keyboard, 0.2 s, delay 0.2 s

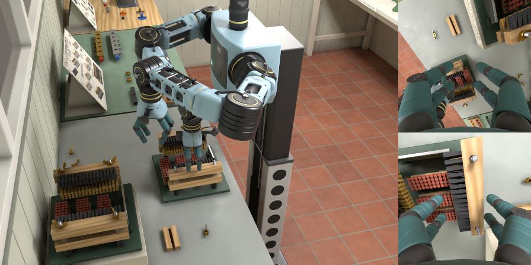R -33 968 1166, 0 100 0, 12 0 -99, 69, tips 19 -42 131, 19 43 131, -19 43 131, -19 -40 131. L -142 770 1038, -1 100 0, -99 -1 16, 35, tips 19 25 131, 19 -25 131, -19 -26 131, -19 25 131. Base. Camera 1115, -1 59 81, 100 1 0

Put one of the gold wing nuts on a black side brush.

R> a41 r5 w30 e19 z4 middle 0 -1 0
